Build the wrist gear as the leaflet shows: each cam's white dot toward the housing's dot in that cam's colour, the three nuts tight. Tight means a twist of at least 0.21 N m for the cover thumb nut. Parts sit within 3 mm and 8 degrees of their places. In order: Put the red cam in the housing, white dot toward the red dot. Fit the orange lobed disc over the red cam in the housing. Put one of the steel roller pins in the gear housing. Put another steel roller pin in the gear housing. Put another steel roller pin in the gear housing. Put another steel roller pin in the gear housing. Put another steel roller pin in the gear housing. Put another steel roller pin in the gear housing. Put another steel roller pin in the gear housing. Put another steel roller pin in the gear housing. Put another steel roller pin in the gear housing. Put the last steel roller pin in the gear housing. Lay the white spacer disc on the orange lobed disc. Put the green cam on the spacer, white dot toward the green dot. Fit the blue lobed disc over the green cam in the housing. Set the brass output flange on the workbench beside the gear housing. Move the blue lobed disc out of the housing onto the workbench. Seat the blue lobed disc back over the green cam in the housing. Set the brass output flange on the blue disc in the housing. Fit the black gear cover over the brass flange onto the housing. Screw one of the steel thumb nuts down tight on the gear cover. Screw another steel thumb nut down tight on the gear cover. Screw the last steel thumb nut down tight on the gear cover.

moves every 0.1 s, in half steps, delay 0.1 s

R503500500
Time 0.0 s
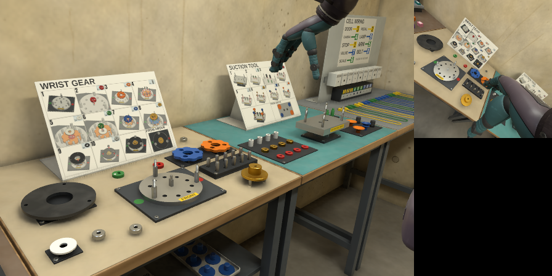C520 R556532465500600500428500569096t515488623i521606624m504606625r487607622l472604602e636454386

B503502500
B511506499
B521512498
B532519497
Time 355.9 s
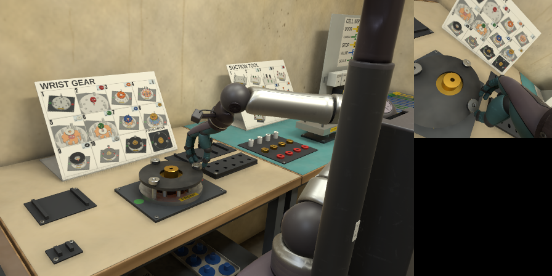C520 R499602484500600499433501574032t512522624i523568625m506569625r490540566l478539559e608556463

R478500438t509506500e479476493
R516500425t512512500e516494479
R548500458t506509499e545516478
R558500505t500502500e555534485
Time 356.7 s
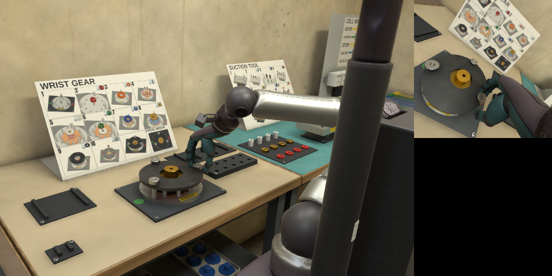C520 R503602478499600500432500574038t516524624i526580626m506574626r490540566l478539559e613558461

R445500529i498491499m500499500e445474529
R445500492i500498500m500502500e446468519
R448498467i500501500e449466511
R449498457e450466507
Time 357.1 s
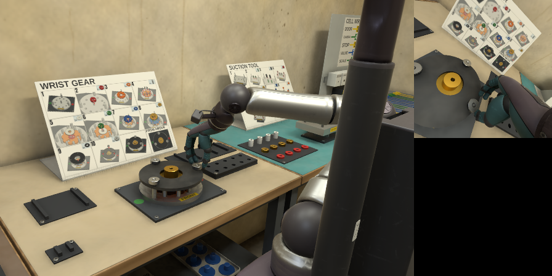C520 R499603484500600499433501574032t512521624i523568625m506569625r490540566l478539559e608556464

R476498436501500501500t509506500e479476493
R515498427t511512500e516492479
R547500459e545516478
R558500508t500501500e555534485
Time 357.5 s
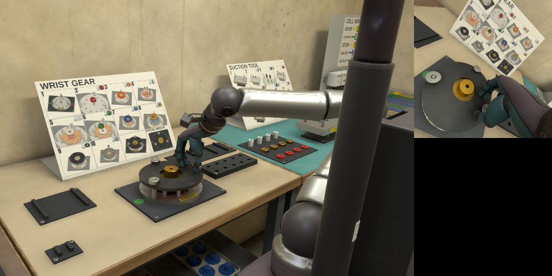C520 R495602475500600500433500574033t516523624i523570625m506570625r490540566l478539559e604552463

R565500540t498499500e561548488
R567502552m498493499e560550486
R526502558m498489498e518526504
R477502562i497490499e469496525
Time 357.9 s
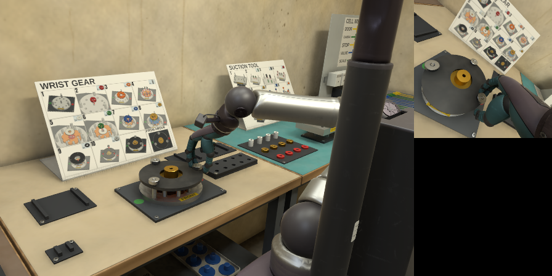C520 R503602478499600500432499574038t516524624i526579626m507575626r490540566l478539559e613559461

R446500531i499491499m500499500e445476529
R445500492i500498500m500502501e446468519
R448498467i500501500e449466511
R448498459e449466508
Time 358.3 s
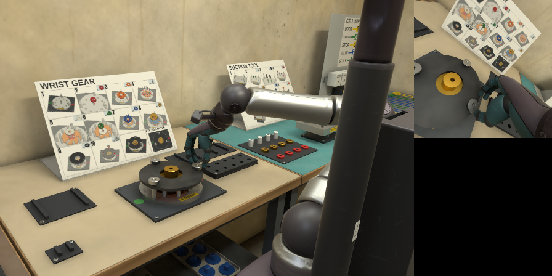C520 R499603484500600500433500574032t512522624i524568625m506569625r490540566l478539559e608557465

R466498454t511503501e467474501
R495498452t517507501e497488491
R523498478t519514500e526506486
R541500507t506506499e540524489
